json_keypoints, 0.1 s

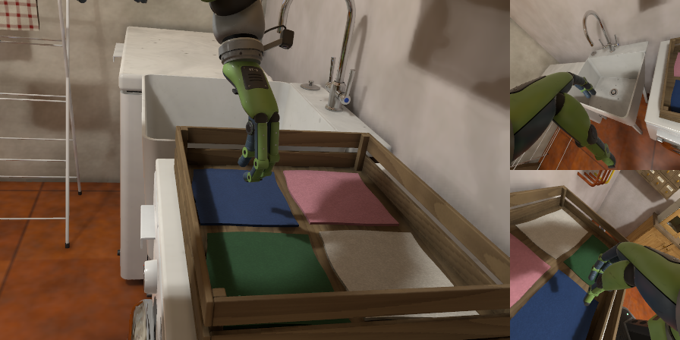R 523 -476 111, 5 7 -100, -58 -81 -9, 31, tips 15 18 147, 23 64 144, 6 64 144. L 594 -101 302, 0 0 -100, -100 0 0, 118, tips 15 27 141, 23 -110 144, 6 -110 144. Camera -60 -827 414, 79 46 -42, 54 -83 11
{"right": {"points": [516.9, -484.9, 230.1, 538.4, -455.3, 113.0, 508.4, -496.9, 108.3], "thumb": [15.3, 17.8, 146.6], "index": [23.4, 64.2, 144.1], "middle": [6.0, 64.3, 143.8]}, "left": {"points": [594.7, -100.9, 421.7, 525.4, -100.8, 301.8, 663.5, -100.9, 301.6], "thumb": [15.1, 27.5, 140.9], "index": [23.2, -110.2, 143.8], "middle": [6.1, -110.3, 143.7]}}

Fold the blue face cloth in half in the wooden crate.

{"right": {"points": [523.4, -484.3, 194.8, 549.4, -458.5, 77.6, 512.8, -494.7, 72.9], "thumb": [15.3, 17.3, 146.6], "index": [23.6, 64.5, 144.2], "middle": [6.0, 64.0, 143.7]}, "left": {"points": [594.6, -100.8, 421.7, 525.4, -100.8, 301.8, 663.5, -100.8, 301.7]}}
